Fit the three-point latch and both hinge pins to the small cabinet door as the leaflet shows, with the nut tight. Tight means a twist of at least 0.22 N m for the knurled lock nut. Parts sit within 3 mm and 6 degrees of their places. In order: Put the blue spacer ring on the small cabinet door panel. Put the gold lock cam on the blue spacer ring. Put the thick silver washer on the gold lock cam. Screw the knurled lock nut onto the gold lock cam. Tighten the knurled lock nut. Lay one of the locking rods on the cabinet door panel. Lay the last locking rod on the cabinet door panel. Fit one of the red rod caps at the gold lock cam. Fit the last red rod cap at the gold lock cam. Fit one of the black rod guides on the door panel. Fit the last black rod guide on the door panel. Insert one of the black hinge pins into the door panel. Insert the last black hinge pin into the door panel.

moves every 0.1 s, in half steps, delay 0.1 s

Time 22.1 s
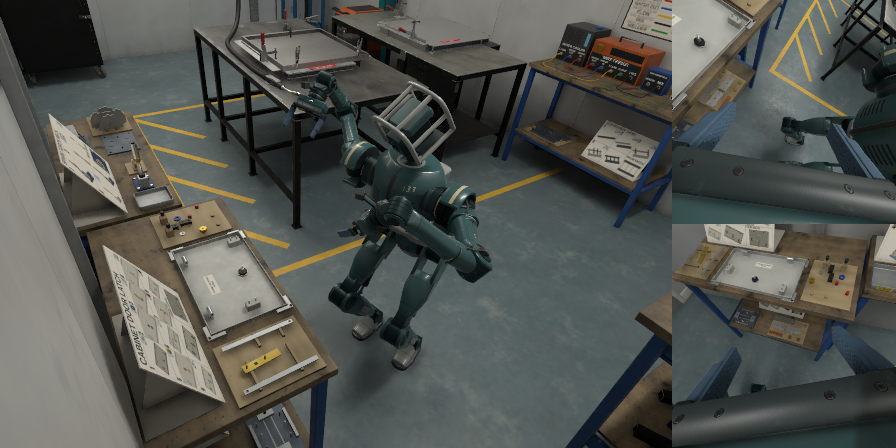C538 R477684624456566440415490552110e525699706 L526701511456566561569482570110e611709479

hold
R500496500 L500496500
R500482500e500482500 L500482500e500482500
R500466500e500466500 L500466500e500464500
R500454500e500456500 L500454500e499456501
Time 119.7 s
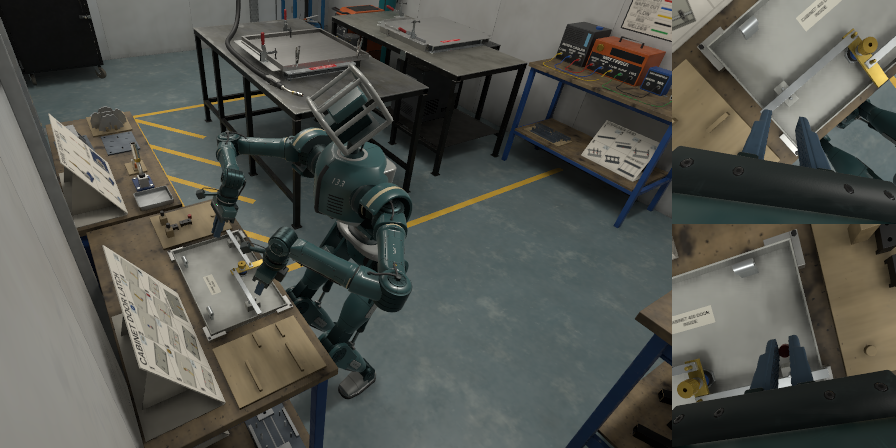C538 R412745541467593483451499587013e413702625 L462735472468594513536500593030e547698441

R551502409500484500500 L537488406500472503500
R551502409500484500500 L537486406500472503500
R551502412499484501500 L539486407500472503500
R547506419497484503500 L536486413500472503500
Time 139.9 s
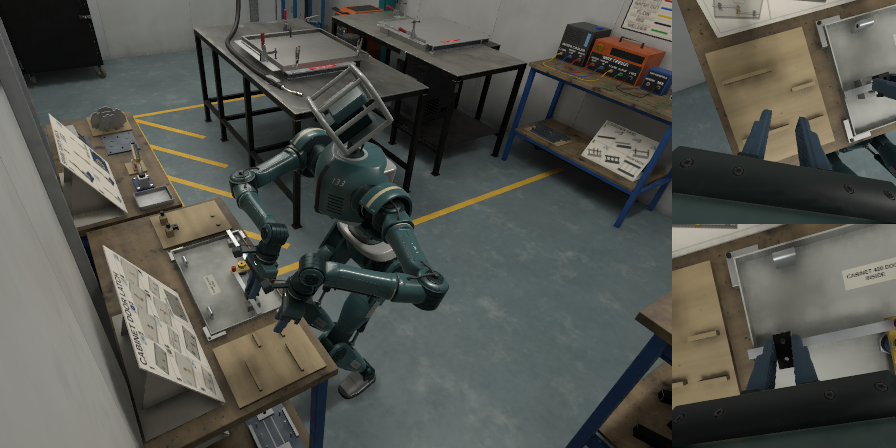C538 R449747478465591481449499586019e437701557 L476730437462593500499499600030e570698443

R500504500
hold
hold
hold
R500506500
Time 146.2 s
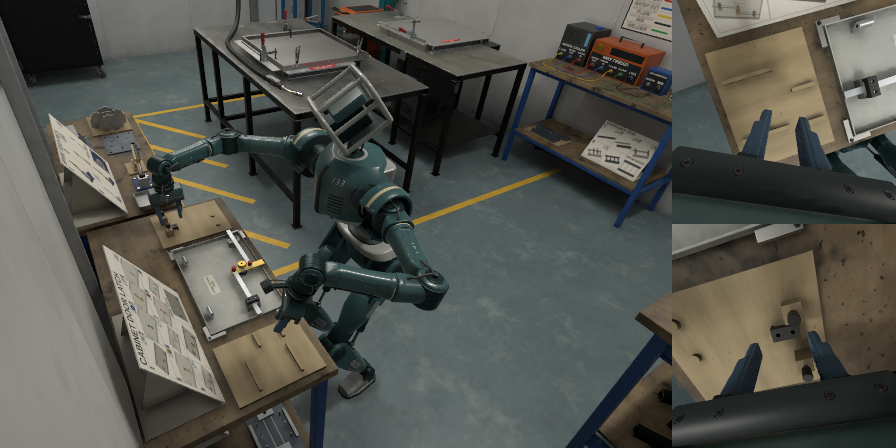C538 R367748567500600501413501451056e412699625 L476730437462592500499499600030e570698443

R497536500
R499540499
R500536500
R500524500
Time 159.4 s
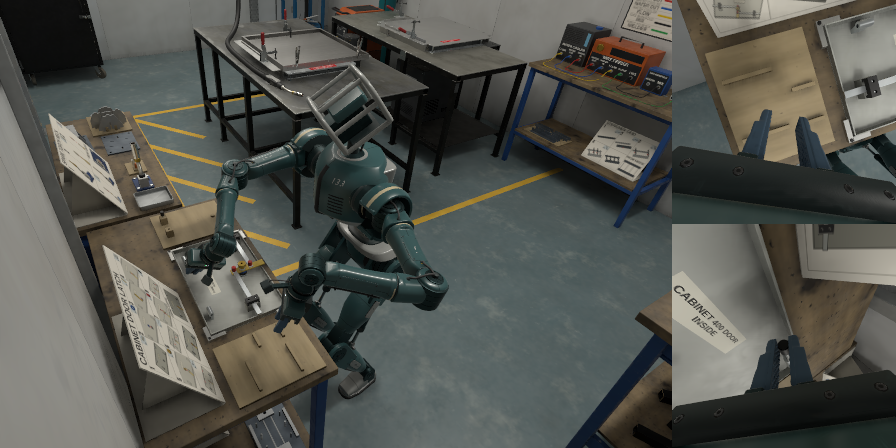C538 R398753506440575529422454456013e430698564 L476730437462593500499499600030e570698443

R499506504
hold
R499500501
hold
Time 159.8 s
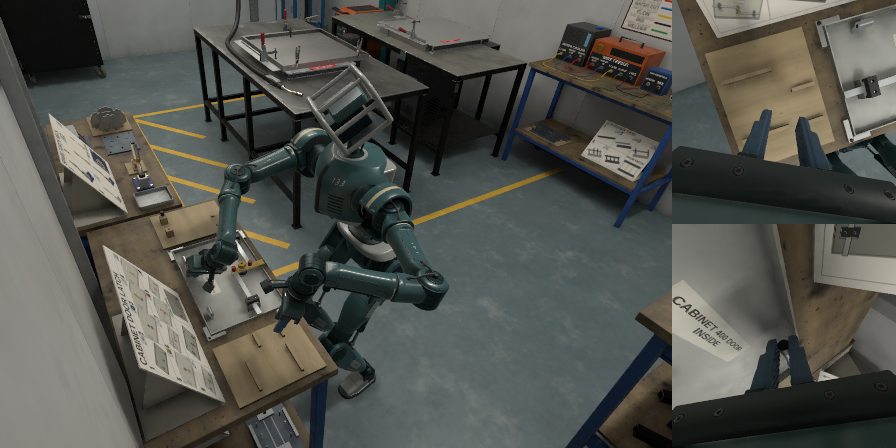C538 R398756507438572532423455454013e431700562 L476730437462592500499499600030e570698443

hold
R496500507
R493500513
R490500515
R493500513
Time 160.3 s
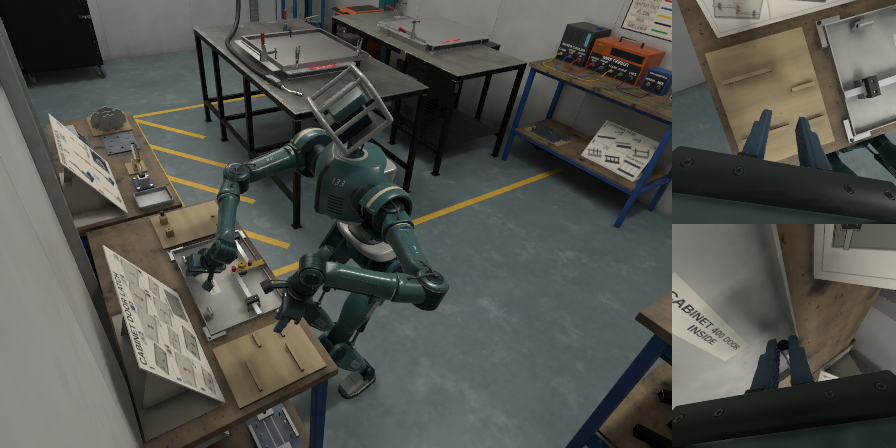C538 R397756508439572532423455454013e430700564 L476730437462592500499499600030e570698443

R493500513
hold
hold
R494500506
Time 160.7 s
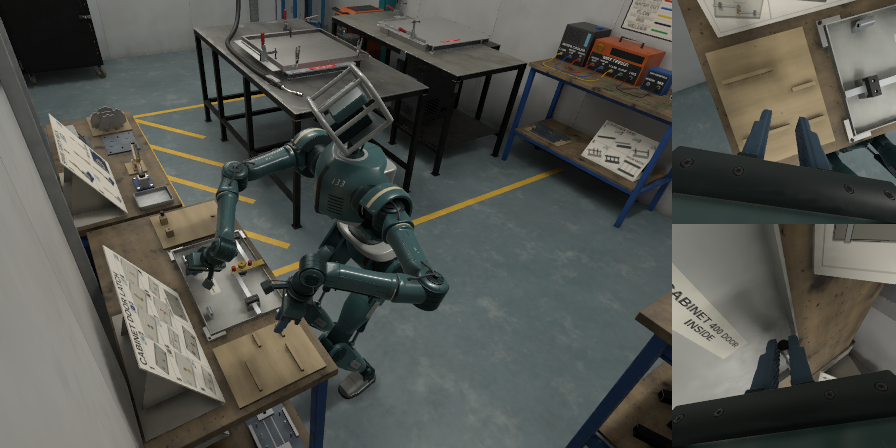C538 R397756509438573530424455454013e429699565 L476730437462592500499499600030e570698443

R496502504
R496502504
hold
hold
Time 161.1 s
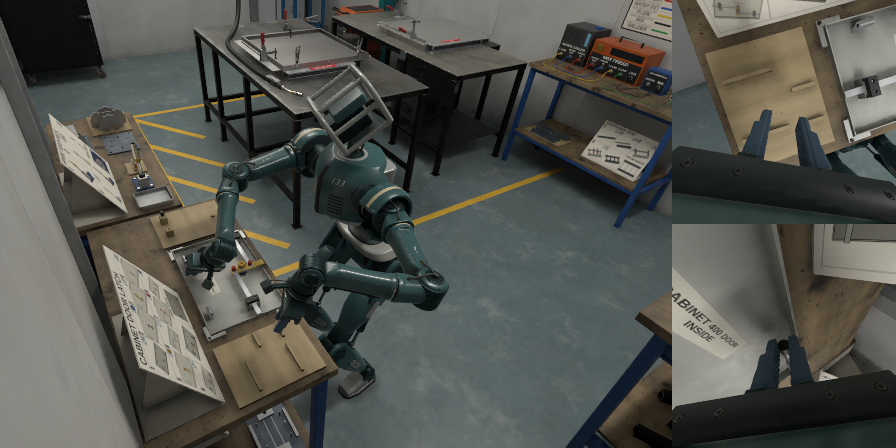C538 R397756509439573531423455454013e429699565 L476730437462592500499499600030e570698443

R497502506
hold
R498500507
hold
R497498506
R496498504
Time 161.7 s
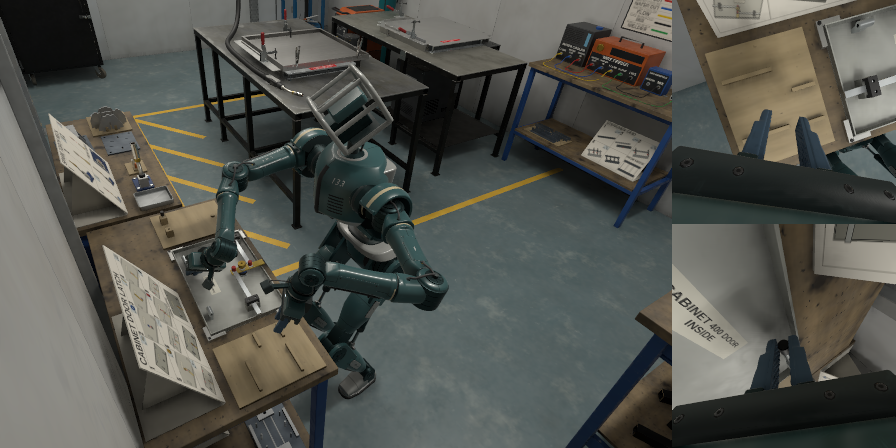C538 R397756509438572531424455454013e429699565 L476730437462592500499499600030e570698443

R494498503
R494500503
R499504501
R500504500
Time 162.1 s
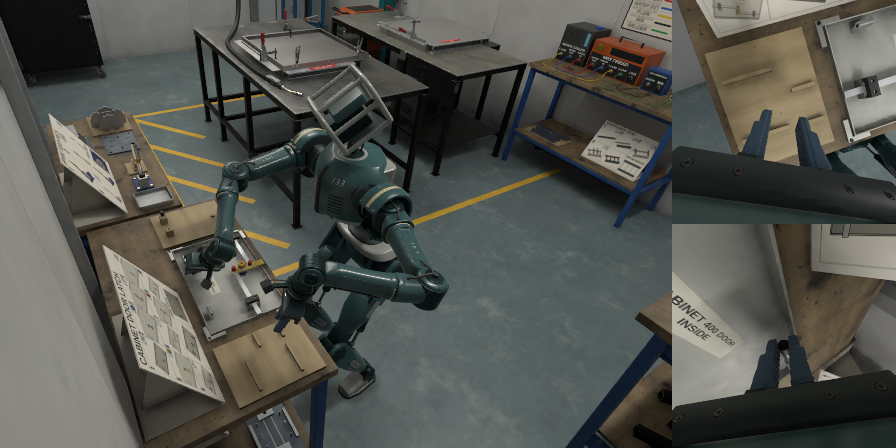C538 R396755509439572532423455454013e429699565 L476730437462592500499499600030e570698443

R500504500
R500504503
R500502503
hold
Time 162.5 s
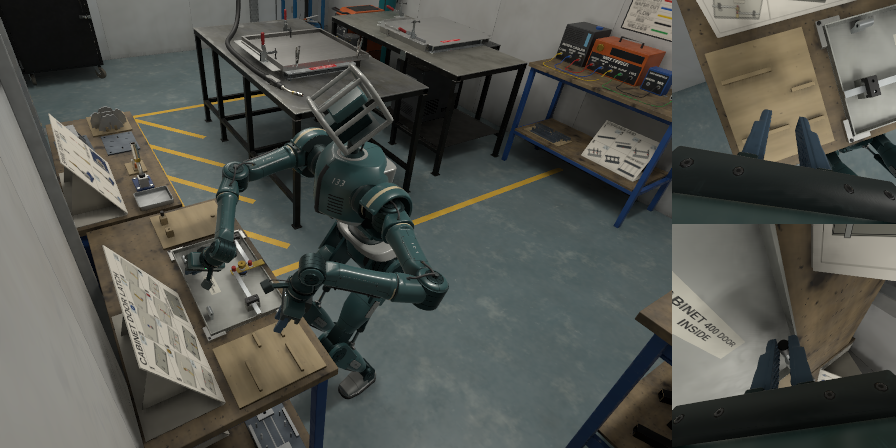C538 R396755509438572532424455454013e429699565 L476730437462592500499499600030e570698443

hold
R494502511
R487502521
R484502527
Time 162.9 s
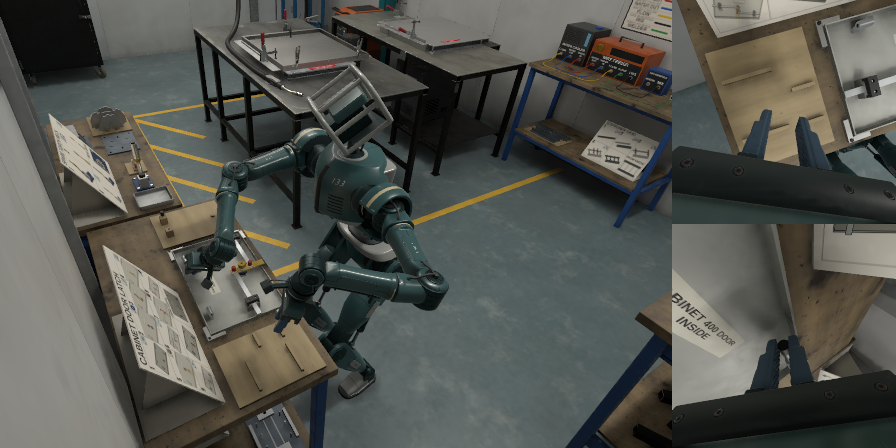C538 R396755510438572532424455454013e428699566 L476730437462592500499499600030e570698443

R485500525
R487500524
R488500522
R491502517
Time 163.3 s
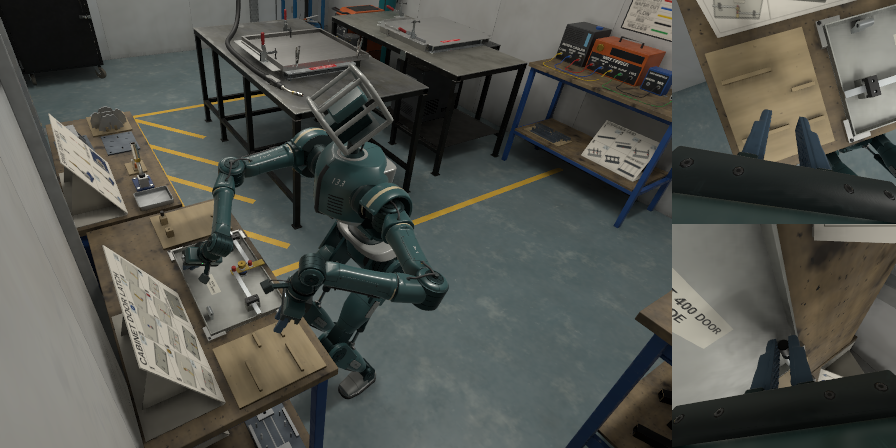C538 R393756515438572531424455454013e424698571 L476730437462592500499499600030e570698443

hold
hold
hold
R497502506500502500510
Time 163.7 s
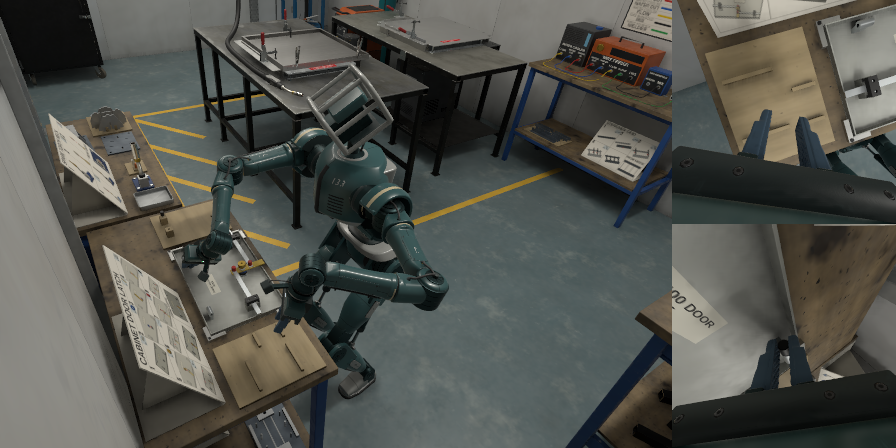C538 R392755517438572531424455454013e423698573 L476730437462592500499499600030e570698443

R497502506500502500508
hold
hold
R503496497
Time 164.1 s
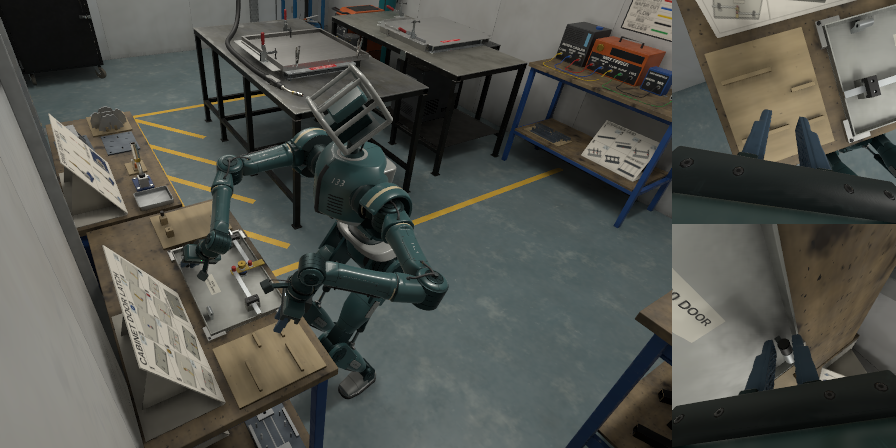C538 R392756518439572531423455455021e423698573 L476730437462593500499499600030e570698443

R509484497
R517470500499502501500
R514462509487510507500
R507464519477516511500
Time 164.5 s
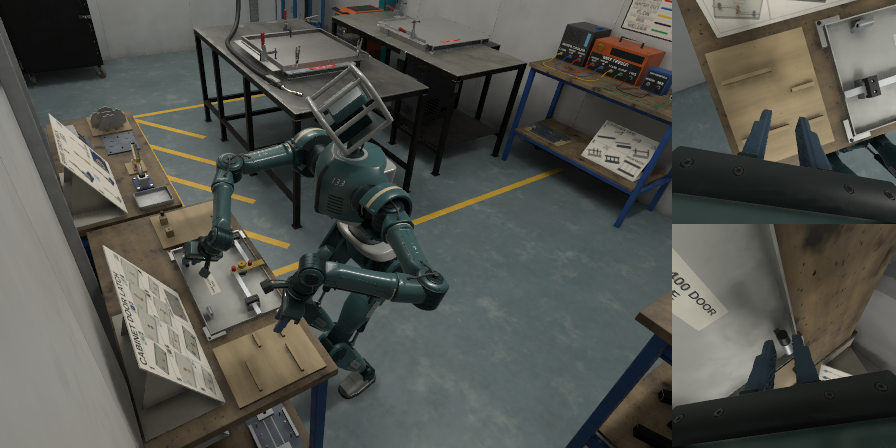C538 R393752517438572531423454455021e423696573 L476730437462592500499499600030e570698443

R497470528473520512500e481474538
R491478534473522512500e482468542
R485482536473520512500e482474545
R481486538473520512500e481492549
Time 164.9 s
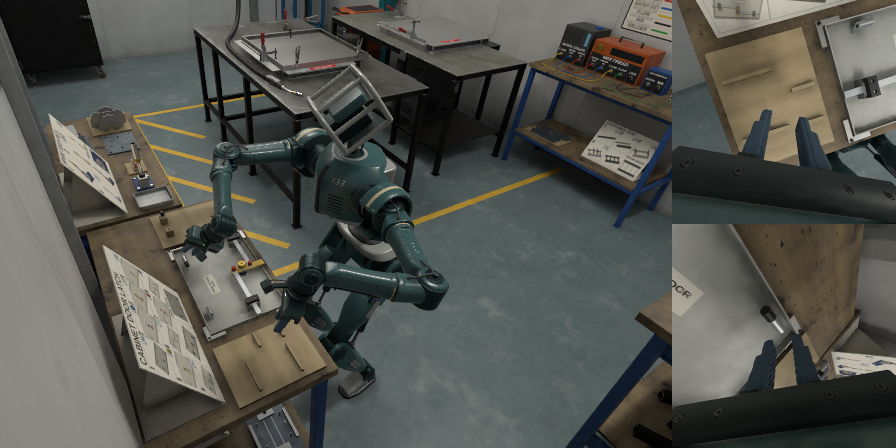C538 R393745524435572526424439479021e419691581 L476730437462592500499499600030e570698443

R478490538473520512500e482498551
R478494538473520512500
R477494536472520511500
R475494538472520511500
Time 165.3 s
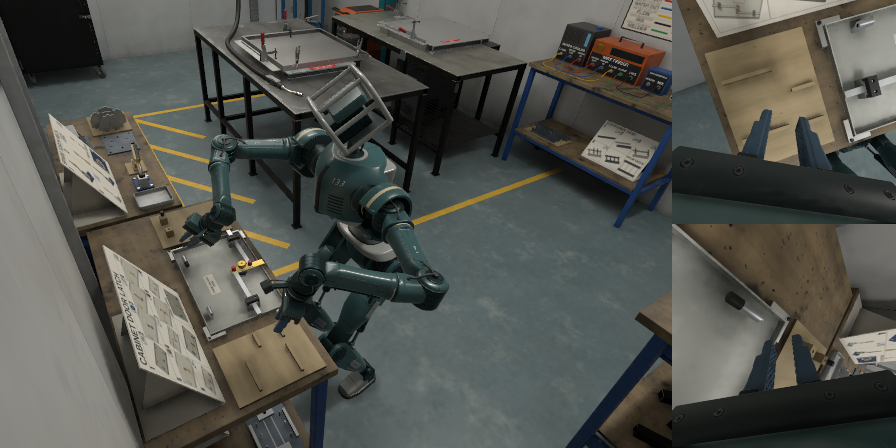C538 R388743532432570520429430504021e415689592 L476730437462592500499499600030e570698443

R475496538473520509500
R477496536472520508500
R477496536470520509500
R475496538470518509500
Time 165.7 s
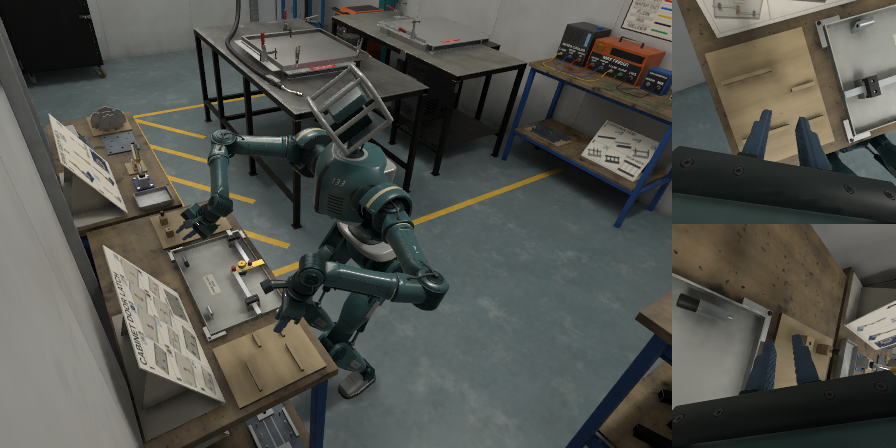C538 R383742540429569515437429531021e413690604 L476730437462592500499499600030e570698443

R474496536472518508500
R474496536472520508500
R477496536469520508500
R477496536469518508500
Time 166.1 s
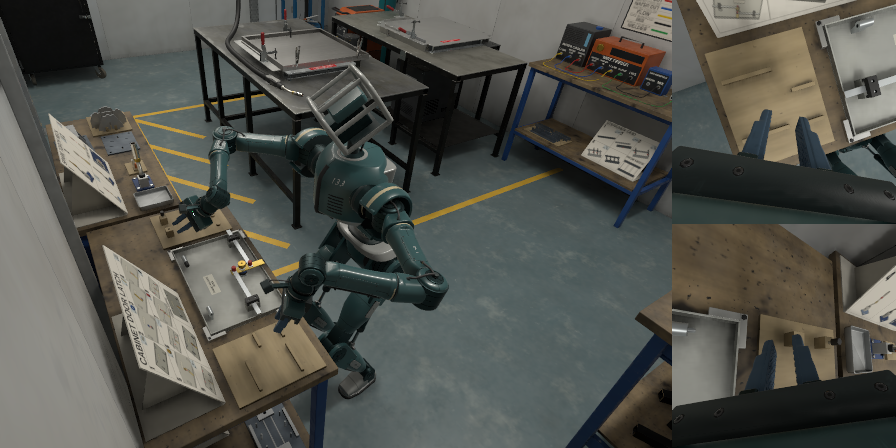C538 R377741548427567510448434555021e412693615 L476730437462592500499499600030e570698443

R475496538470518506500
R475496538470518506500
R477496536470518506500
R477496536469518505500
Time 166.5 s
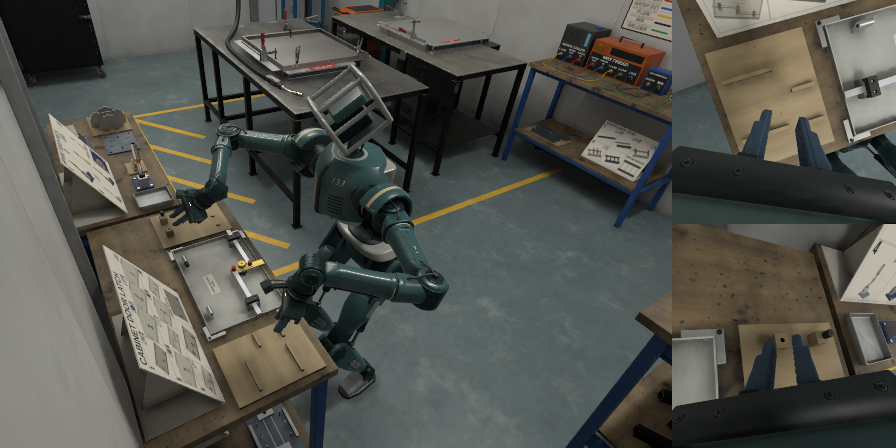C538 R372740557424565505460447575021e413695627 L476730437462592500499499600030e570698443

R477496536469516505500
R475496538469516505500
R475496538469516505500
R474494536469518505500e516502546
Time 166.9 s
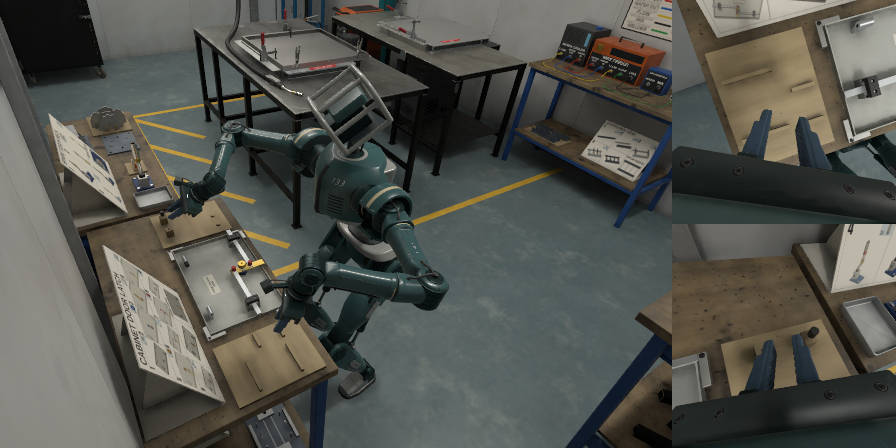C538 R367740565422562499472466590021e415698638 L476730437462592500499499600030e570698443

R475496538467518504500
R477496536467516504500
R478498535470514504500
R480496531473512504500
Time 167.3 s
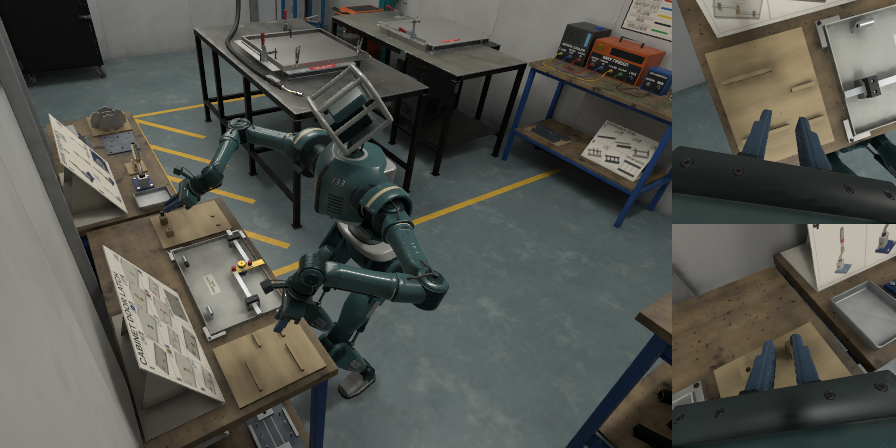C538 R361739573419559495485488598021e420699648 L476730437462592500499499600030e570698443

R488498520484508501500
R496498507494504500500
hold
hold
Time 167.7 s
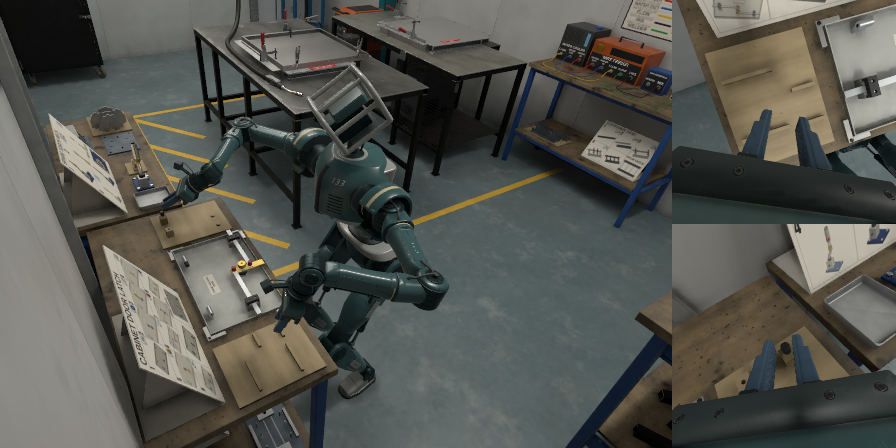C538 R359738576418557493490499599021e422700653 L476730437462592500499499600030e570698443

R493520496500500500509
R486538494
R483542494
R483536497
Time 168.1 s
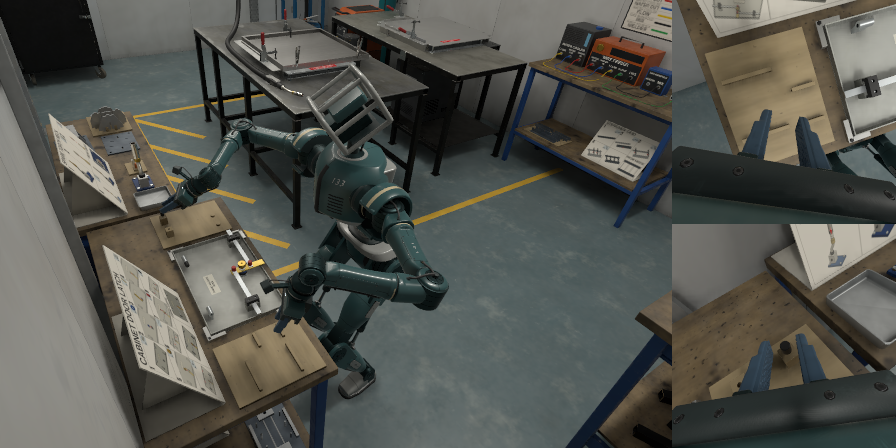C538 R357743576418557493490499600030e421701652 L476730437462592500499499600030e570698443

R492522500
R497508500500498500500
hold
hold
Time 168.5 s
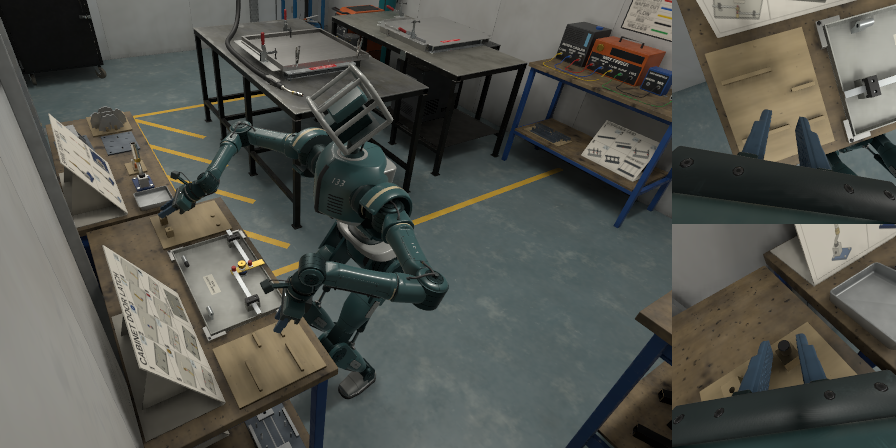C538 R355747575418557492489499599030e421703651 L476730437462592500499499600030e570698443

R500500500500500500470
hold
hold
hold
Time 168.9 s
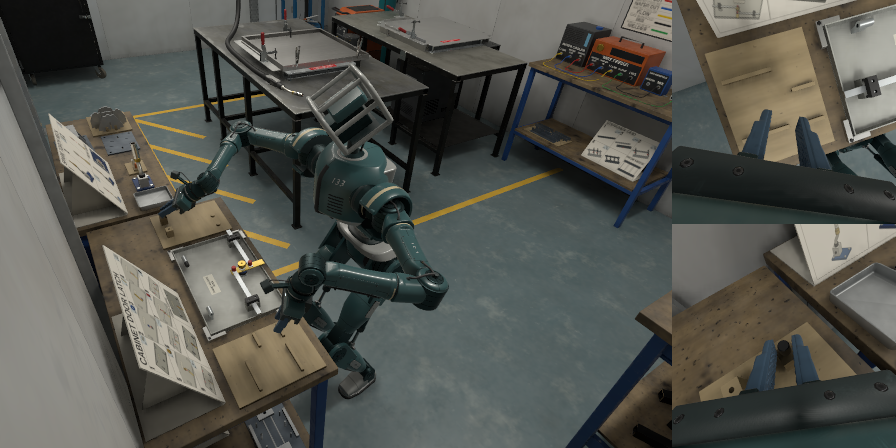C538 R355747575418557492489499599015e421703651 L476730437462592500499499600030e570698443

hold
hold
R500498500
R501490499
R501478499
